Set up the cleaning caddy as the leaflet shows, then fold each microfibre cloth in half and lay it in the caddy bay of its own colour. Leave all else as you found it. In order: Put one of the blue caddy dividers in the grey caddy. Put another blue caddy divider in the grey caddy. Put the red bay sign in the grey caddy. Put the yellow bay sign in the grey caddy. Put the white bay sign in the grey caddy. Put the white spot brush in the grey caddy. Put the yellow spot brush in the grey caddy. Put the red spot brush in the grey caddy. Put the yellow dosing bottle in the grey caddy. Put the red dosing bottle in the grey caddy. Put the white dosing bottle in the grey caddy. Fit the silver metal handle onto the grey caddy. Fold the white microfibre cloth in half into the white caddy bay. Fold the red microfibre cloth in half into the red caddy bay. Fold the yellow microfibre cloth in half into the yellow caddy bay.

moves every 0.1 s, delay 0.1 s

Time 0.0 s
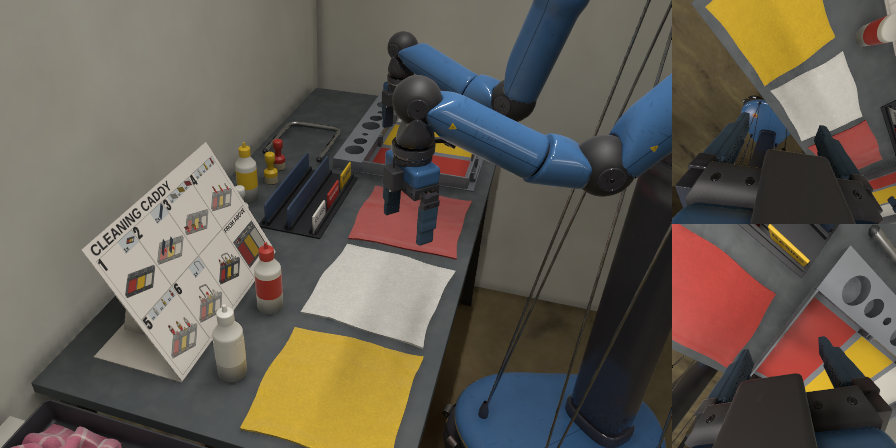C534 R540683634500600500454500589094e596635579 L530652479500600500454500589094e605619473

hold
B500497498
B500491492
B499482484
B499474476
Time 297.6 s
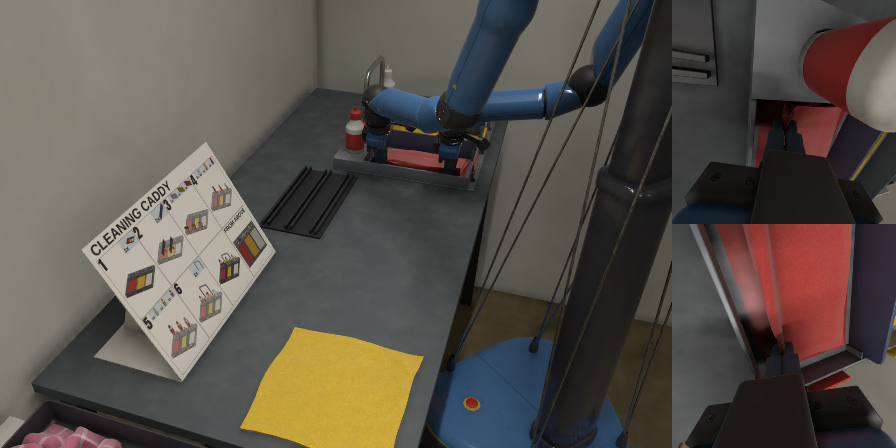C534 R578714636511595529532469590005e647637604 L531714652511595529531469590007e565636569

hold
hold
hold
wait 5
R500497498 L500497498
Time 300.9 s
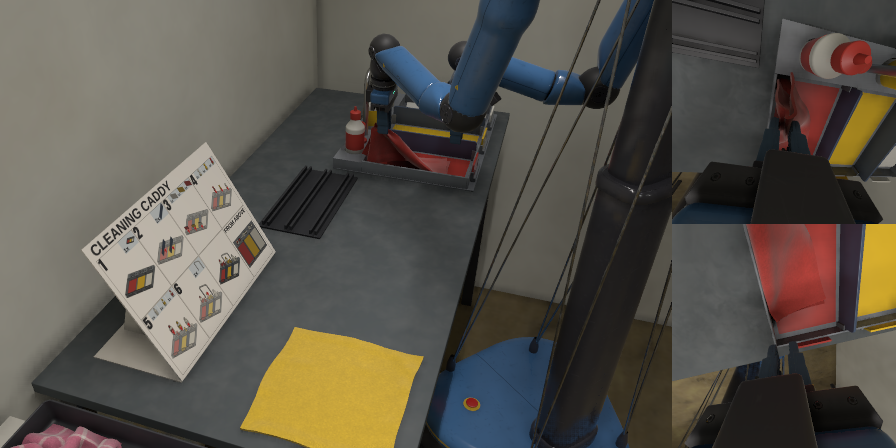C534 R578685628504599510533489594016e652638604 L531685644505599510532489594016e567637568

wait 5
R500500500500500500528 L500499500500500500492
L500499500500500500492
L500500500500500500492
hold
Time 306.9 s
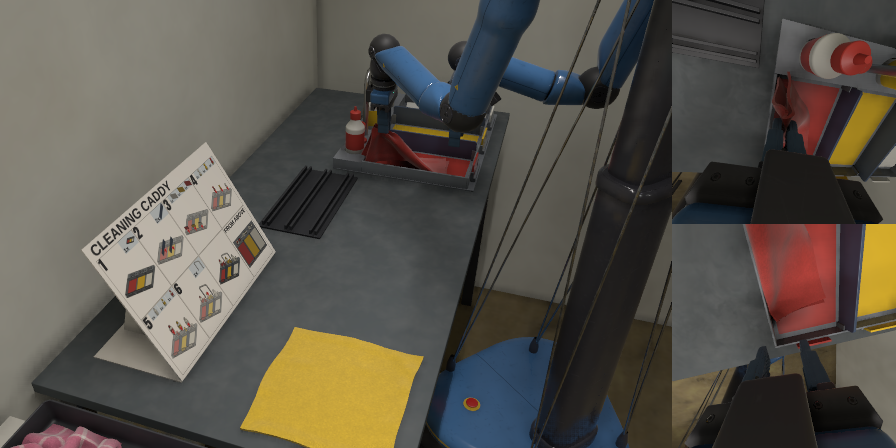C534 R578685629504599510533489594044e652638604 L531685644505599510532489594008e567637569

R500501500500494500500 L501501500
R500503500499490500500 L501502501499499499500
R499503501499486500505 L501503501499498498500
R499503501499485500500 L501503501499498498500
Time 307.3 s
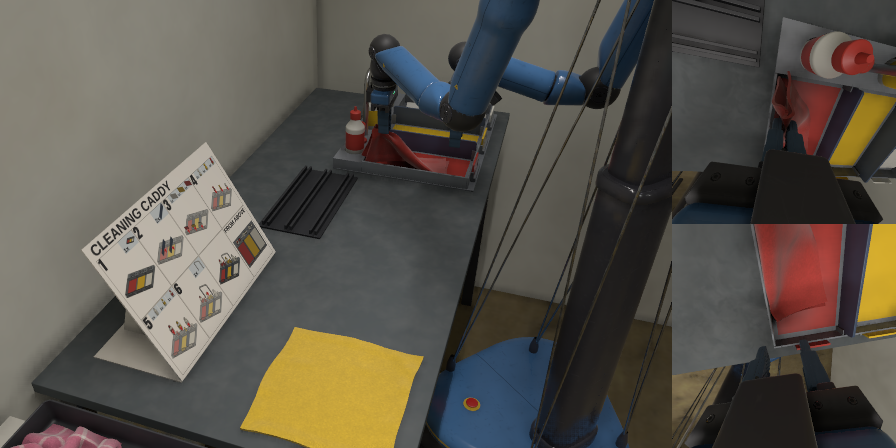C534 R578686629503600509521490597039e653639604 L532686644506599509531490595008e566636570

R499504501499484500500 L501503501498498498500
R498504501499484500500 L502503501498498498500
R499504500499484500500 L502503501499498498500
R499504500499483500500 L501503501499498498500
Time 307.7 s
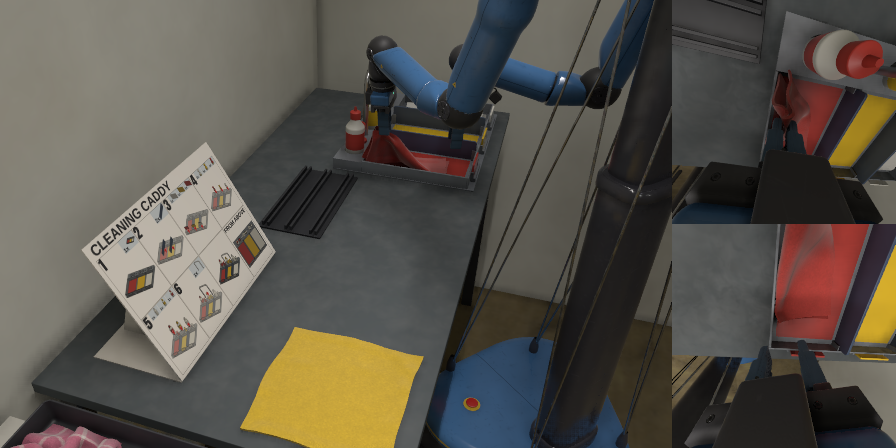C534 R577688629501600508497492600039e653639604 L532688645509599507528491596008e566636571

R499504501499483500500 L501503501498497498500
R499504501499484500500 L501503501498497498500
R499504501499484500500 L502504501499498498500
R499503501499484500500 L502503501499498498500
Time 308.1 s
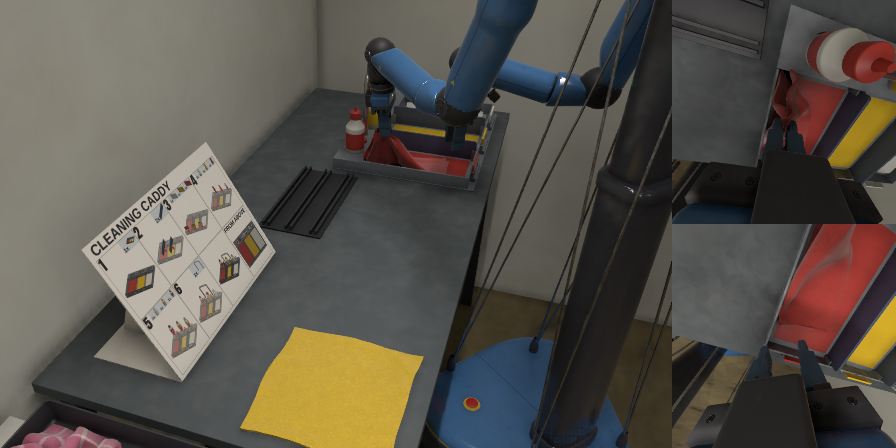C534 R576689630500600507474493596039e653639604 L533689645511599505524493597008e565635573

R499503501499484499500 L502503501498498498500
R499504501499484499500 L501503501498498498500
R498504501499484500500 L501503500499498498500
R498504500499484500500 L501503500499498498500
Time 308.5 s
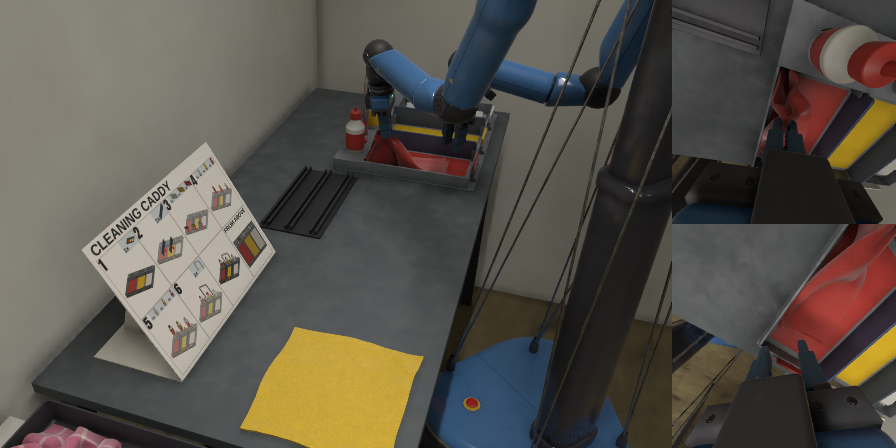C534 R576691630499600505448495585039e653639605 L533691646515599502521494598008e564634574

R498505500499484500500 L501504501498498498500
R496508502499484500500 L501504501498498499500
R495512504499484499500 L502503502499498499500
R493514504499484499500 L502503501499498498500
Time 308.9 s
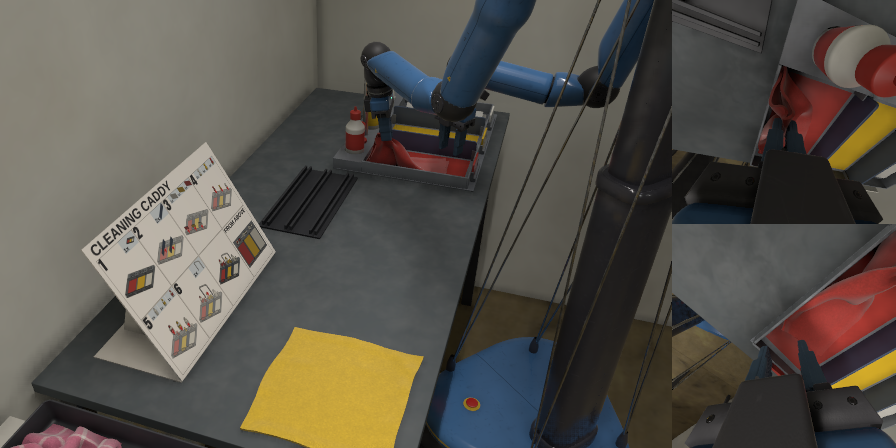C534 R575694631498600503431497572039e652638605 L534692646517599501518496598008e563634576

R493514504499484499500 L501503501498498498500
R492514504500484500500 L502503501498498498500
R493514503500484500500 L502503501499498498500
R494512503499485499500 L501502500499498498500
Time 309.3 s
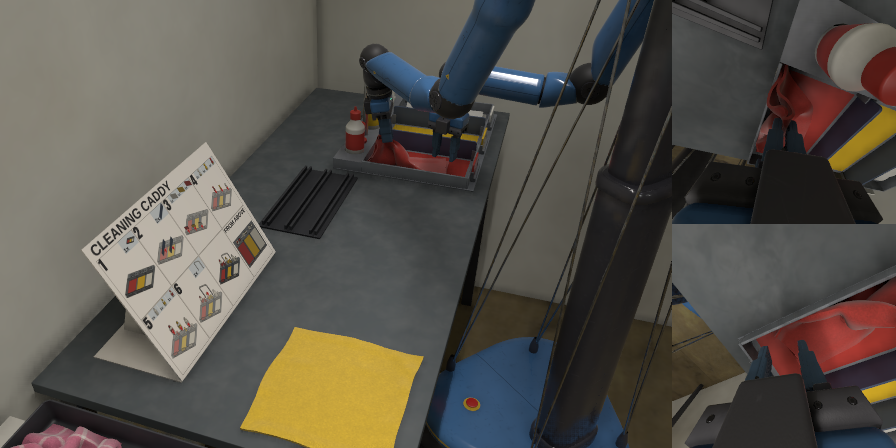C534 R571700632499600501415499552039e648637607 L535694647520598499515498599008e562633577

R495509503499487499500 L501501500499498498500
R496507502500491500500 L501501501499498499500
R497505502500495500500 L501502500
R499502501500497500500
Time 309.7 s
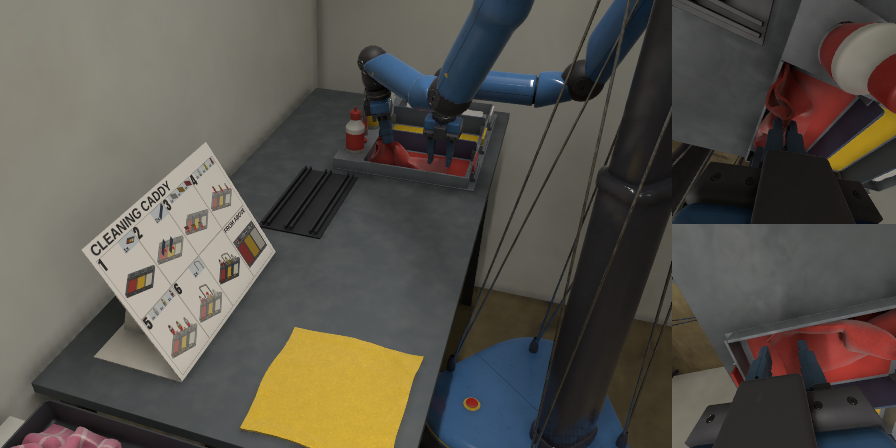C534 R569705634500600500406500534039e643635609 L535695647522597498512499599008e561632579

hold
R500500499
hold
hold
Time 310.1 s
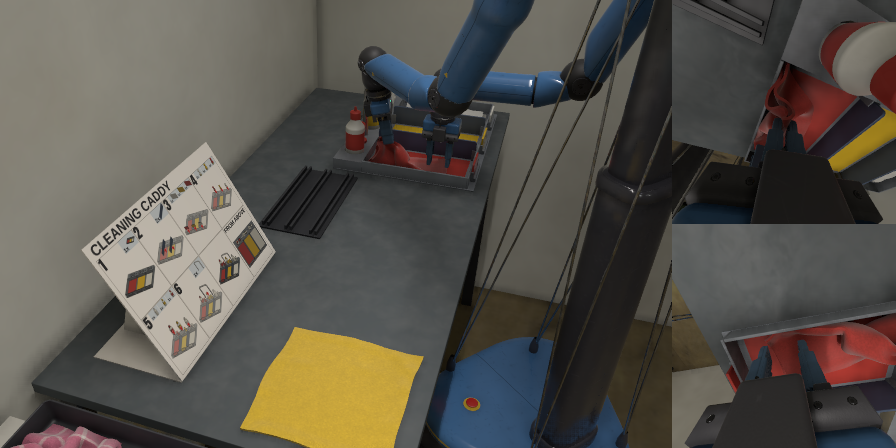C534 R568706634500600500405500532039e643635609 L535695647522598498512499599008e561632578

R500501500
R499503500
R498506499
R498507499
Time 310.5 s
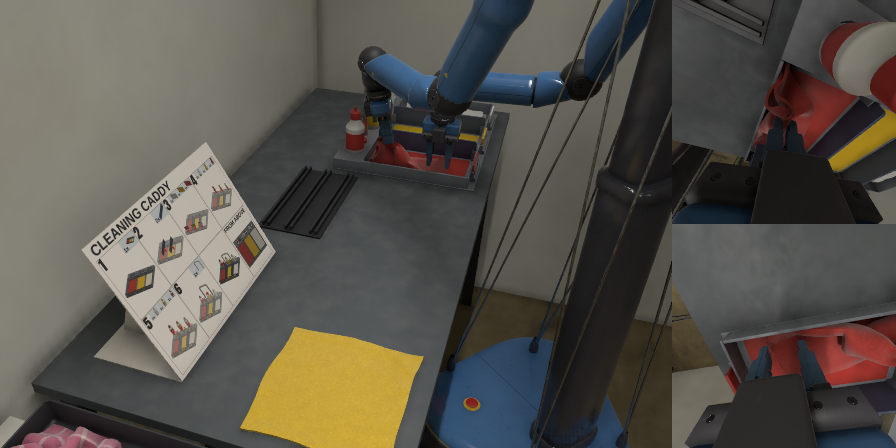C534 R568707634500600500405500532039e643635609 L535695647522598498512499599008e561632578

R498508500
R498509500
R498509500
R499508500
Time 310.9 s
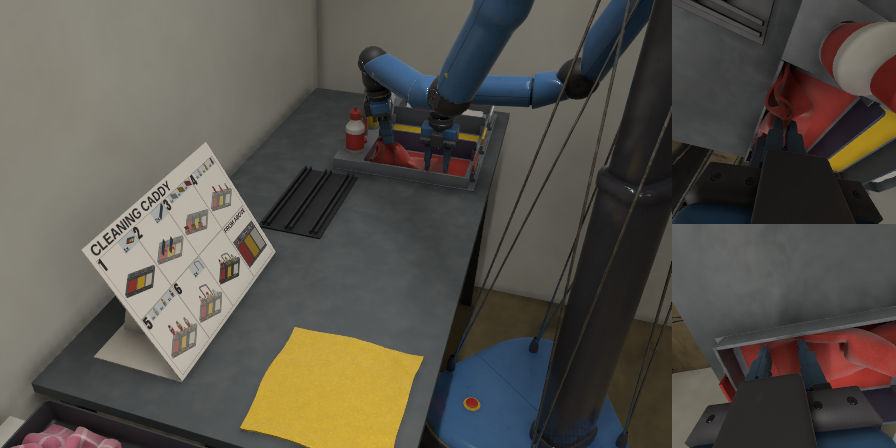C534 R567711634500600500405500532039e641634610 L535695647522598498512499599008e561632578

R500508499
R500507499
R500505500
R499503500
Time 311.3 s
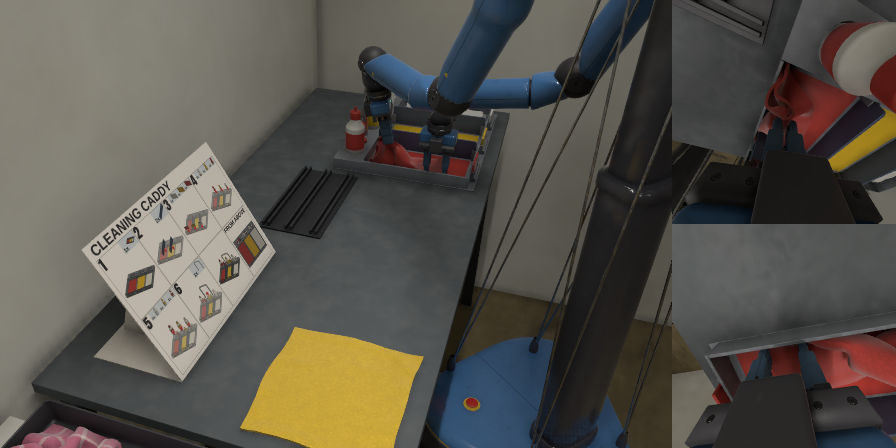C534 R567714634500600500405500532039e640634610 L535695647522598498512499599008e561632578

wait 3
R501501500
R501502500
hold
R500502500
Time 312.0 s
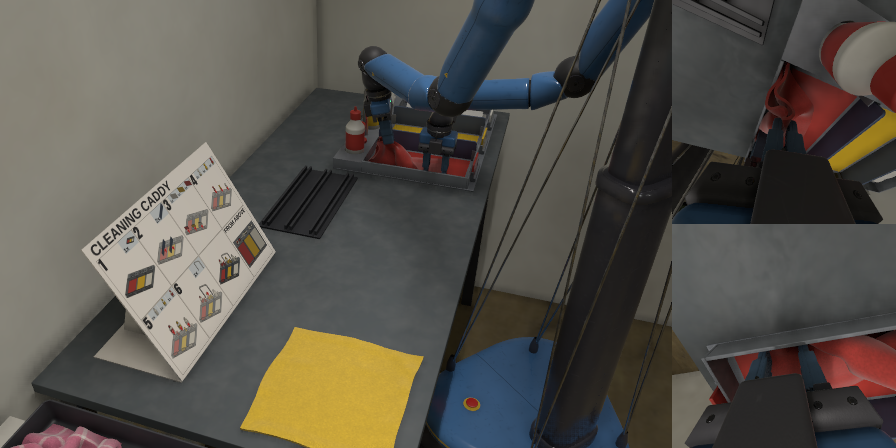C534 R567715634500600500405500532039e640634610 L535695647522598498512499599008e561632578

R501503500
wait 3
R501503500
hold
hold
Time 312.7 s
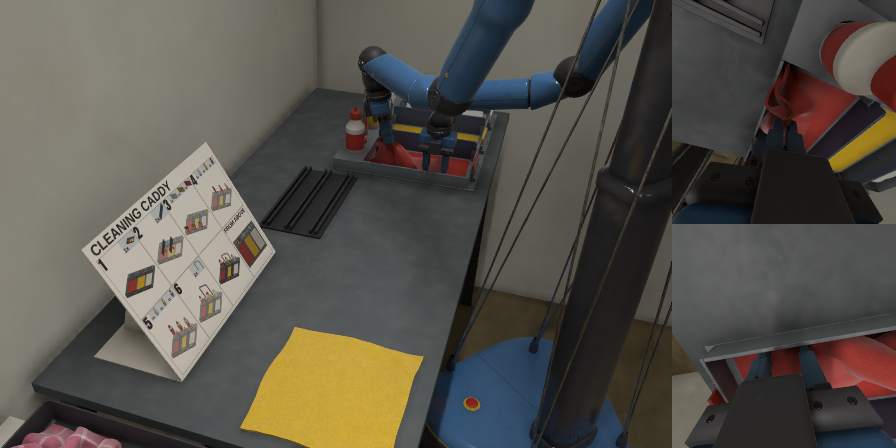C534 R566715634499600500405499533039e640634610 L535695647522598498512499599008e561632578

hold
R502503500500500499497
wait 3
R502503499500500499497
hold
R502504499500500499497
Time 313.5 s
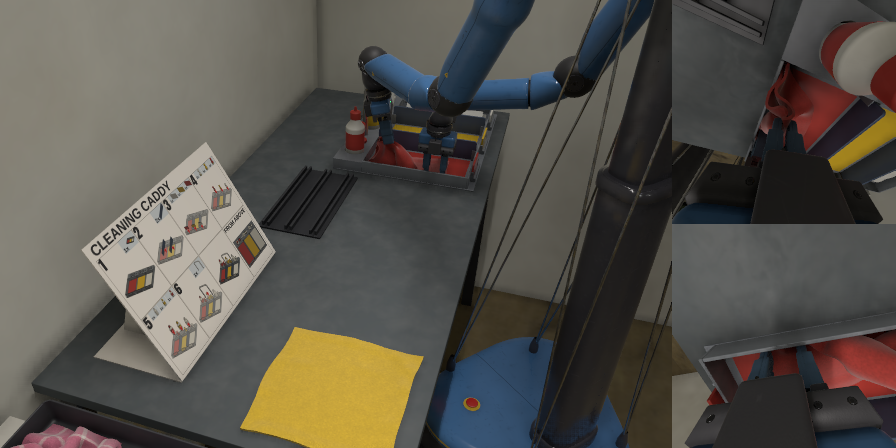C534 R566715634499600501406499533035e640634610 L535695647522598498512499599008e561632578

R502503499
R502503499500500499497
hold
R501503500500500499497
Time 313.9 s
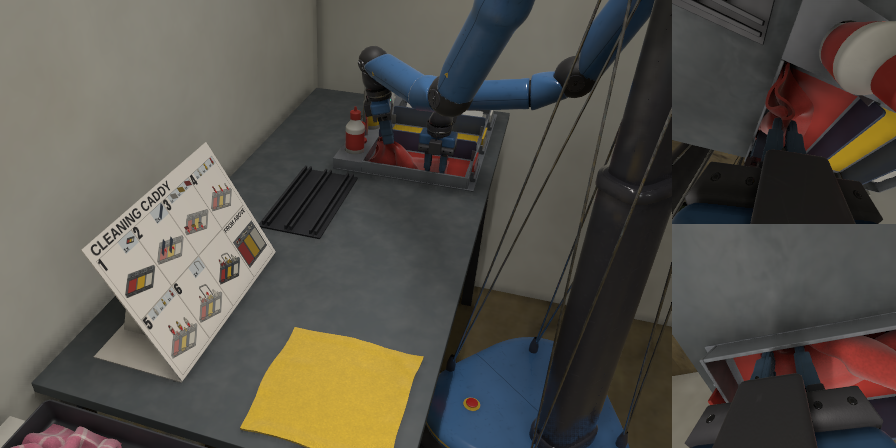C534 R566715634499600501406499533029e640634610 L535695647522598498512499599008e561632578

hold
R501502500500500499497
R501503500
R500503500500500500497
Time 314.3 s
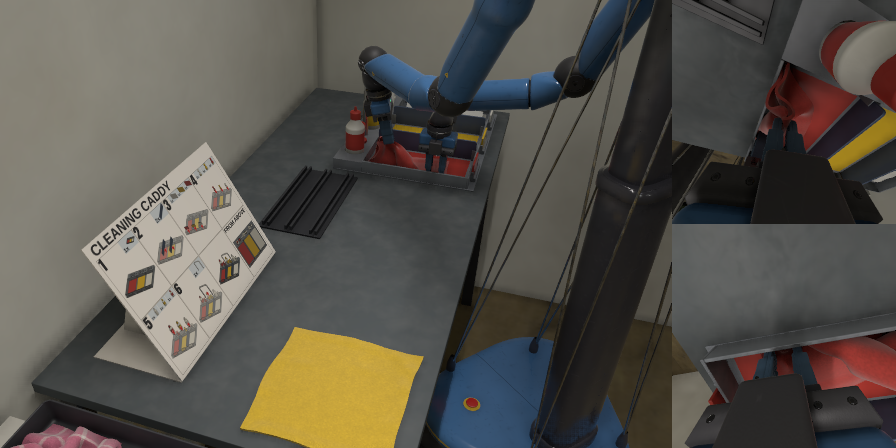C534 R567715634500600501406500533025e640634610 L535695647522598498512499599008e561632578

hold
R501502500500500500497
hold
R501503500500500499497
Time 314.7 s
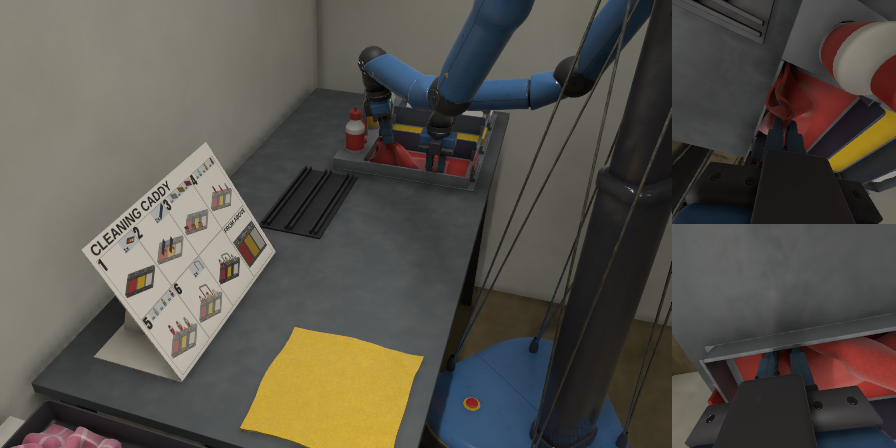C534 R567715634500600501405499533020e640634610 L535695647522598498512499599008e561632578

hold
R501503500500500500497
hold
R501503500500500500497
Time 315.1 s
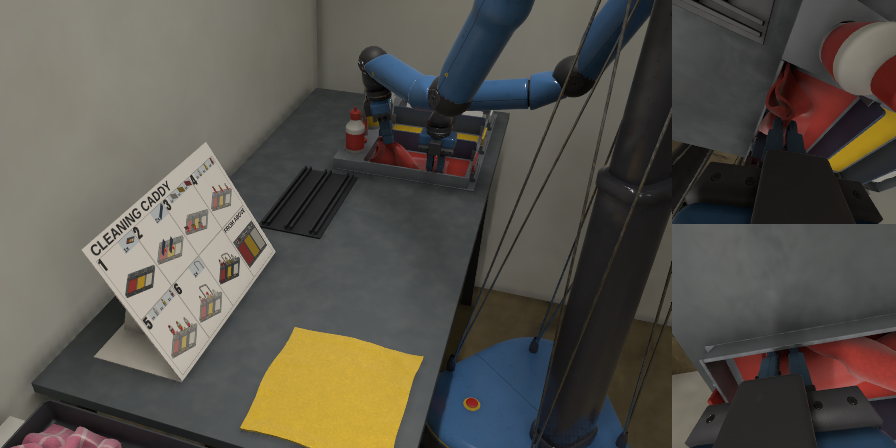C534 R567716634500600501405500533017e639634610 L535695647522598498512499599008e561632578

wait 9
R501504500500500500492
R501503500500500500492
R501503500500500500492
hold
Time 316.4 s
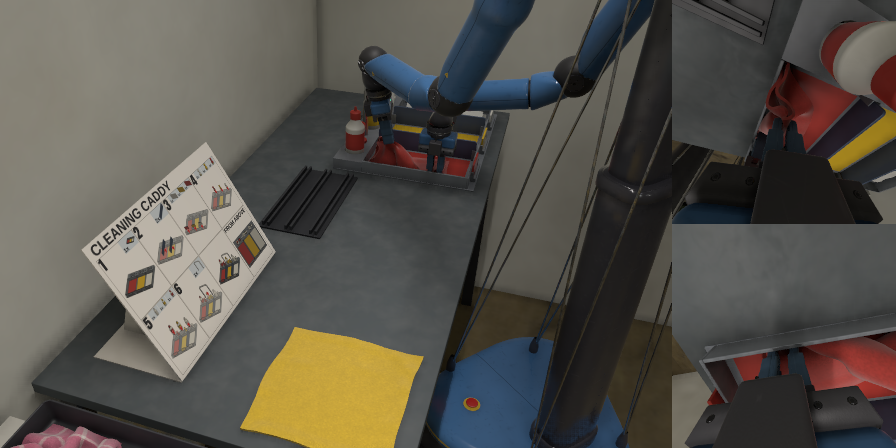C534 R567716634500600501405499533015e639634610 L535695647522598498512499599008e561632578

R500503500500500500495
R500503500500500500495
R501503500500500499495
hold
R500503500500500500500
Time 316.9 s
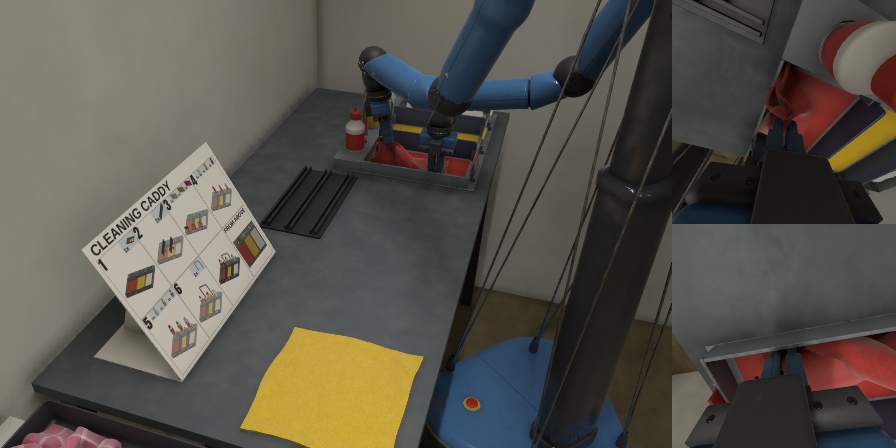C534 R567715634500600501405500533011e639634610 L535695647522598498512499599008e561632578

hold
R501503500500500500495
R501503500500500500495
R501503500500500500495
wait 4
R501500500 L499497501500501500500
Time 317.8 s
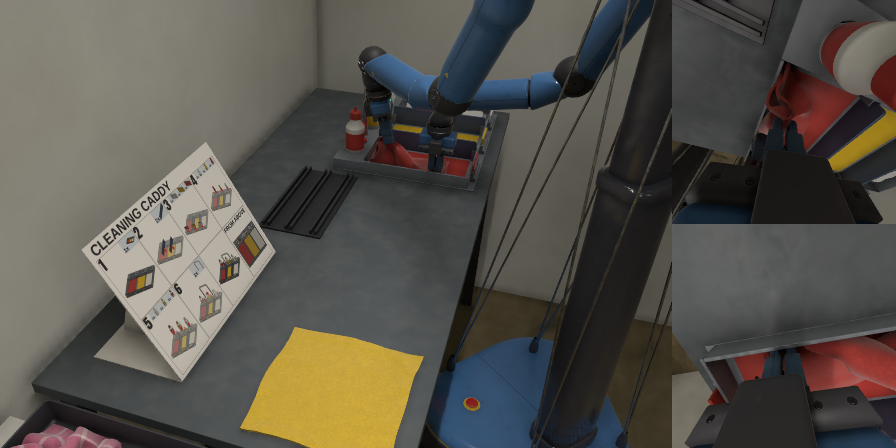C534 R567715634500600501405500533009e639634610 L535695647522598498512499599008e561632578

R503496500500500501500 L499494502501501500500
R504490500 L499492503502502501500
R505485499500500501500 L500490502503503501500
R505481500501500502500 L499488503504503502500
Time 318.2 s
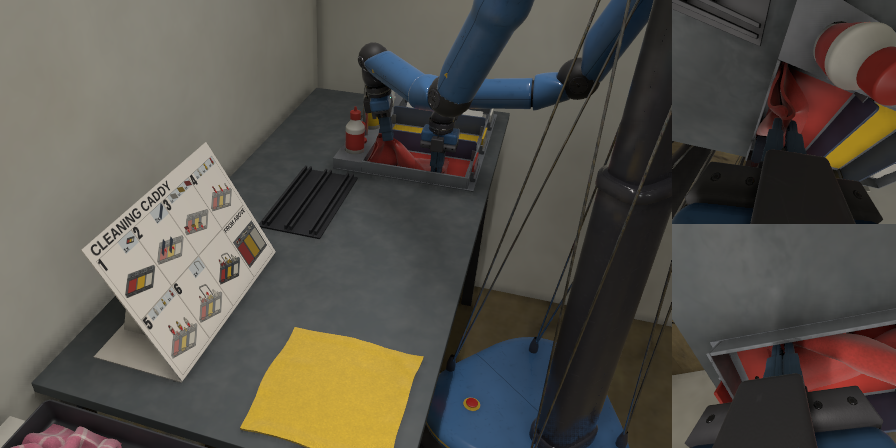C534 R568711634499600501405498533005e643635609 L535692648521598500515497599008e562633578

R504479500501500502500 L498487503504503502500
R504479500 L499488503503503501500
R505480501500500501500 L499490504503503501500
R504481501501500502500 L499490506504503502500
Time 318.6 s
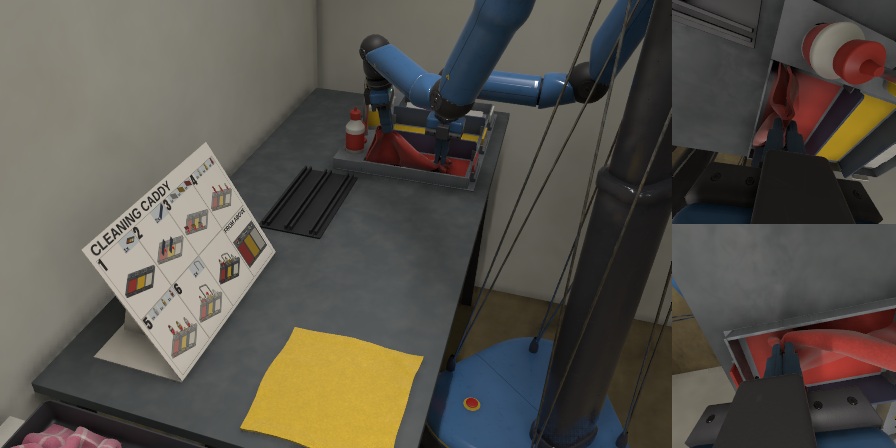C534 R570702634496600502406495533005e648637607 L534686649519598505520492598008e562633577

R504480501501500502500 L500490507503503502500
R505480502 L501490508503502501500
R505481504500500502500 L502490508503501500500
R505482506501500502500 L502491508502501500500
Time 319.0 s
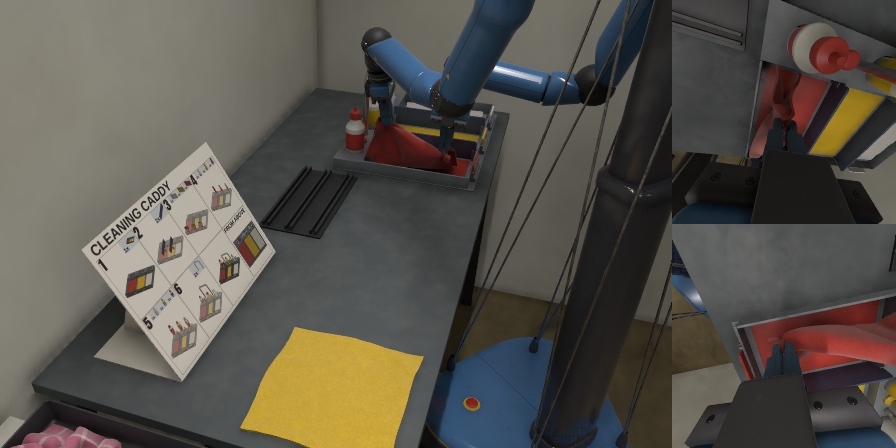C534 R572694635493600503406493532005e651638607 L534683652517598508523488597008e562633577

R505482507501500501500 L501492509502502501500
R504482509500500501500 L501493510502502501500
R505483510500500501500 L502493511502501501500
R505484512 L503494510502501501500
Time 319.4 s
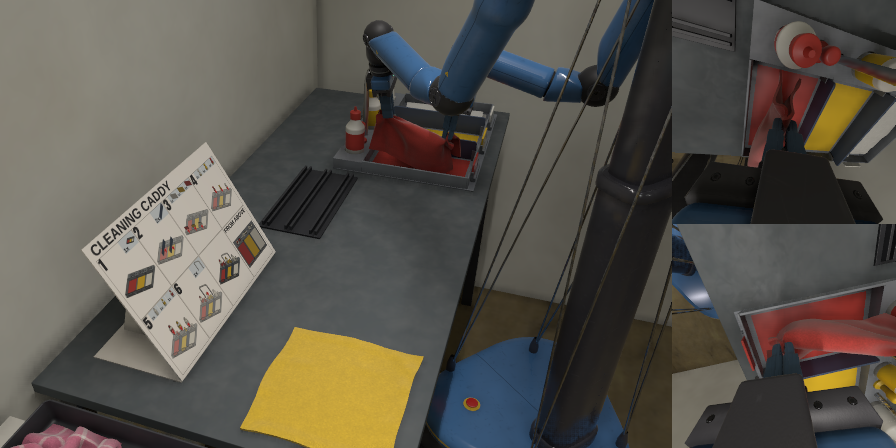C534 R574685639491599503406490532005e653638607 L535679657516598511525485596008e562632580

R505485512501500501500 L502493510502501501500
R505485513 L502492510503501500500
R505485513500500501500 L502492510503501500500
R505485513500500501500 L502493510502501501500
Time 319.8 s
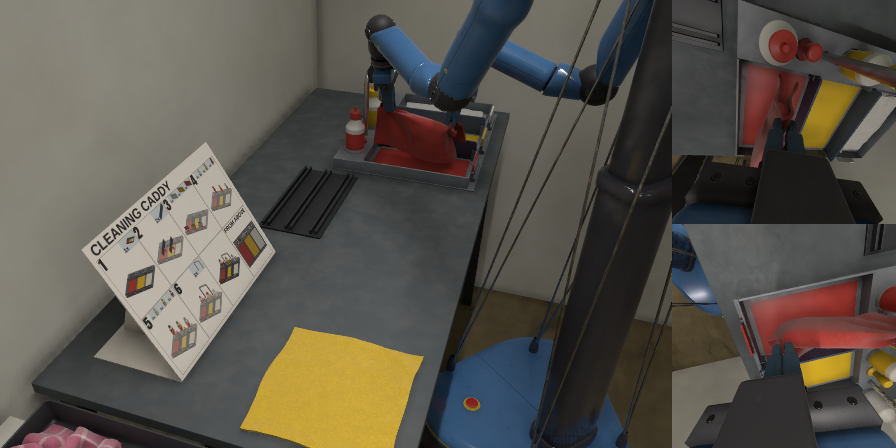C534 R576678645489599504406488532005e653638609 L536676662516598515527482594008e562631582

R505486512501500501500 L502493510502502501500
R505487511501500501500 L502493510
R504488510 L502494508502501501500
R504492508 L501496505
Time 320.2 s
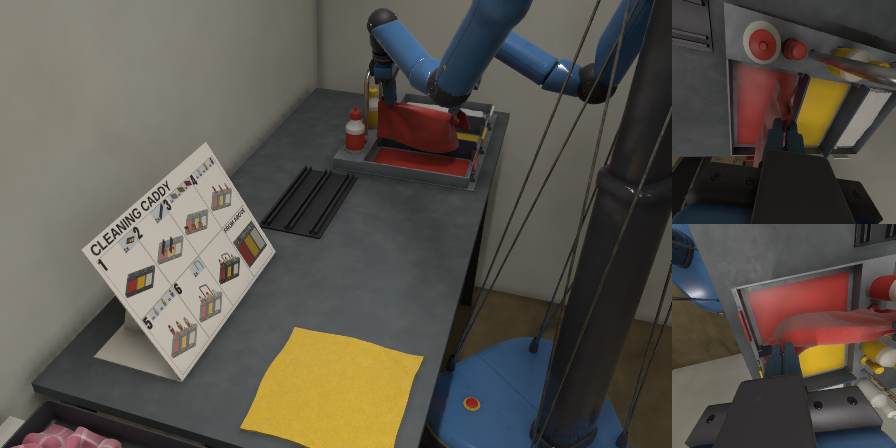C534 R578673649488599505406487532005e653638610 L537673666515598516529480594008e562629584

R502495505500500501500 L500498503
L500498502
R500499500
hold
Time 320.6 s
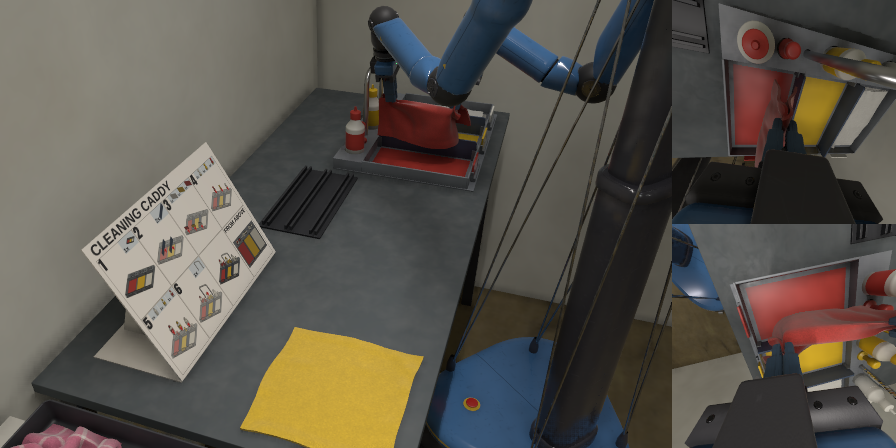C534 R579671651487599505406486532005e653638611 L537672667515597517530479593008e562629585

hold
hold
hold
hold
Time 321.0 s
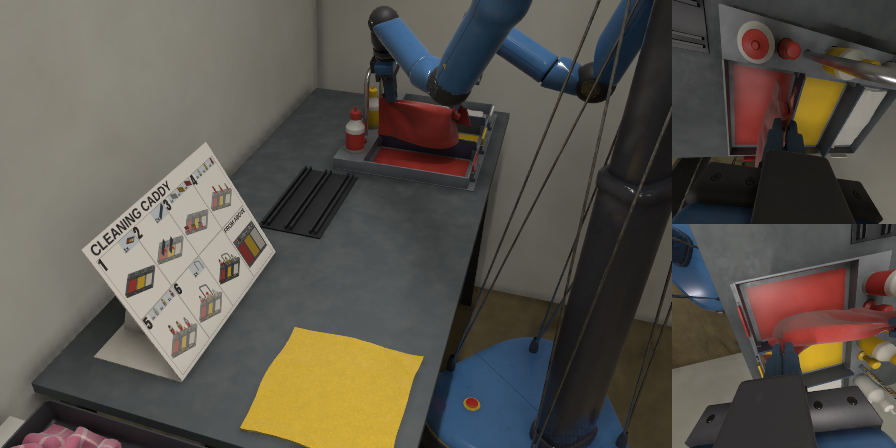C534 R579671651487599505406486532005e652638611 L537672667515597517530479593008e562629585

hold
hold
hold
hold
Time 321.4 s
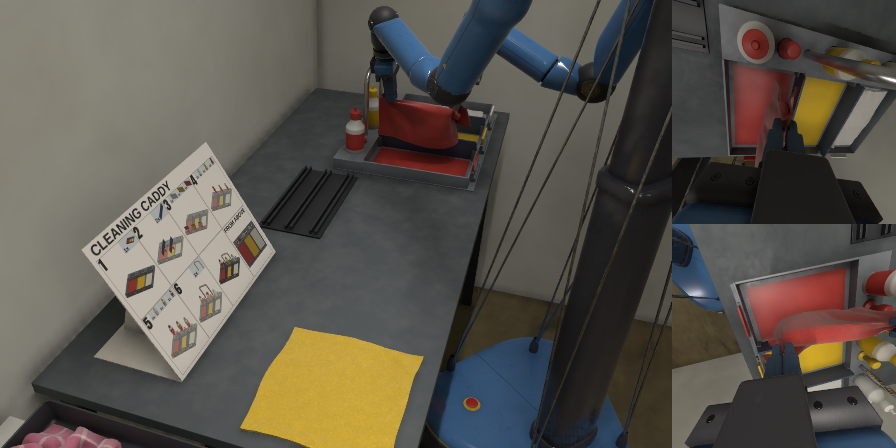C534 R579671651487599505406486532005e652638611 L537672667515597517530479593008e562629585

hold
hold
hold
hold
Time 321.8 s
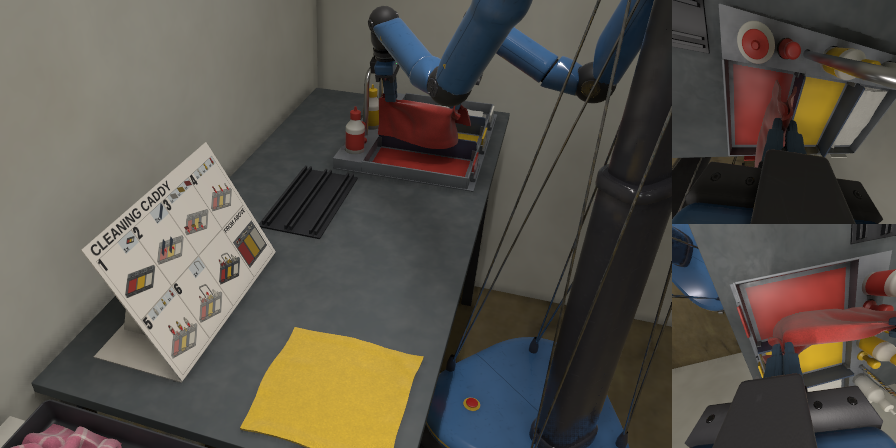C534 R579671651487599505406486532005e652638611 L537672667515597517530479593008e562629585

R502499502 L501499503501500500500
R504498505 L503499507
R506498509 L506499510501500501500
R507498512 L507498513502500502500
R508497514 L508497514502500502500
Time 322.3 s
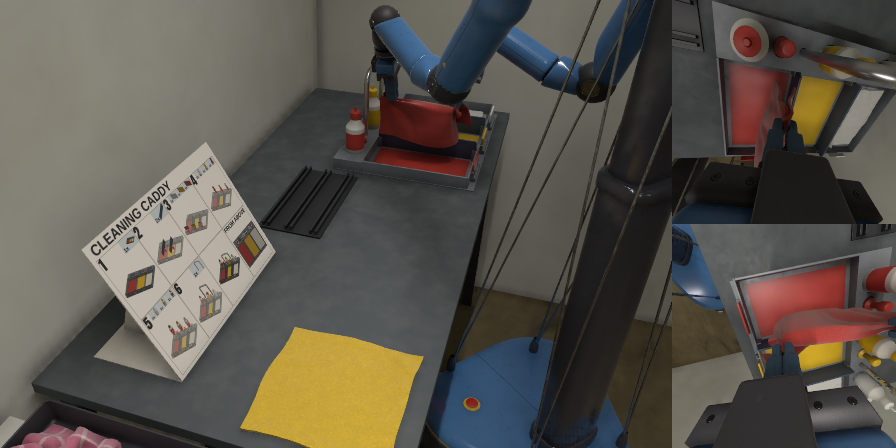C534 R580671654487599505406486532005e653638612 L539672670514597518530478593008e562628587

R508497516 L508498514502500502500
R508496516 L508498514502500502500
R508496515501500501500 L508498515502500501500
R507496515 L508497515502500501500
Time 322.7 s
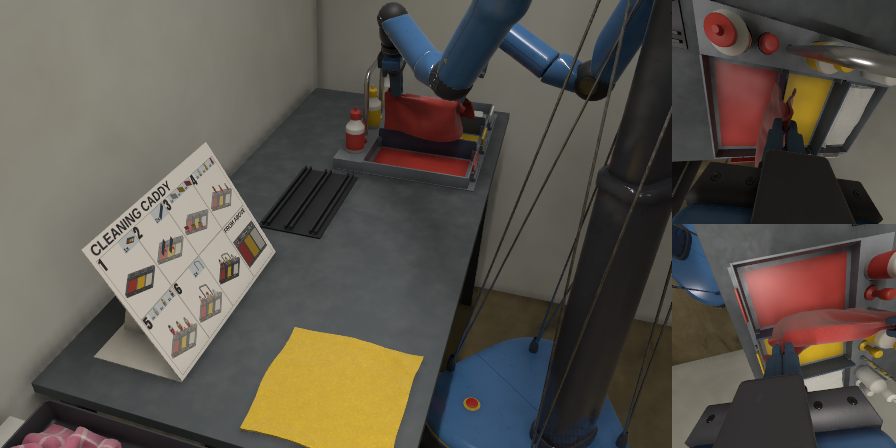C534 R584669661486599505406486532005e653637614 L543671677512597521530476592008e563626591

R508497515 L508498514502500502500
R509497516 L508498514502500502500
R509498515 L508500514502500502500
R508501514 L507504514
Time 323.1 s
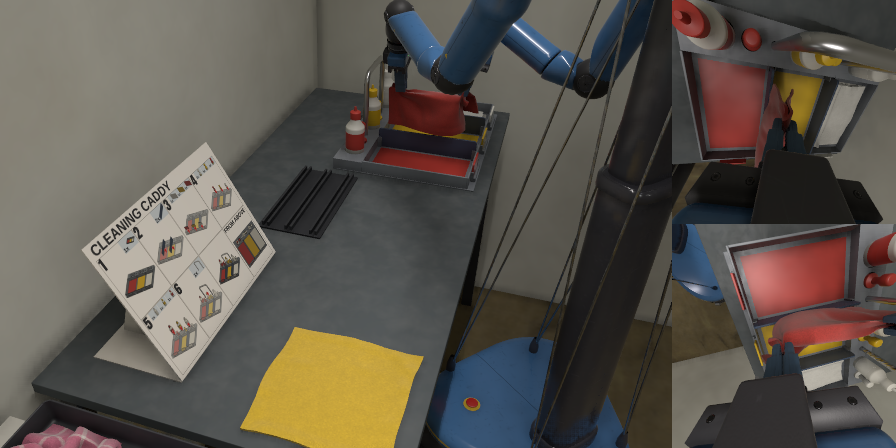C534 R587668667486599505407485532005e653637616 L546671682510597523531475592008e565625593

R507505514 L505508512501500501500
R506509512 L504510510
R505513510 L503513508501500500500
R503515508 L502514507
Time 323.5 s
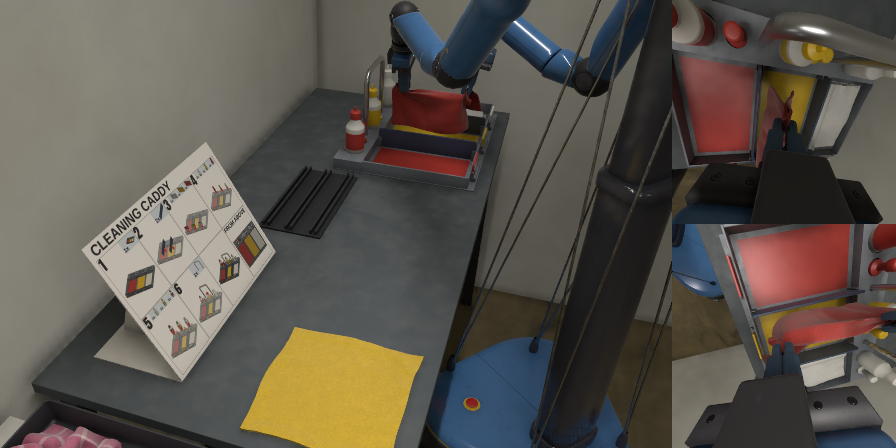C534 R591671674486599505407485532005e654637618 L549675688508597524531474591008e566622597

R502515506 L502514505
R500514500 L499514499
R498513493 L497513493
R496512488 L496511489
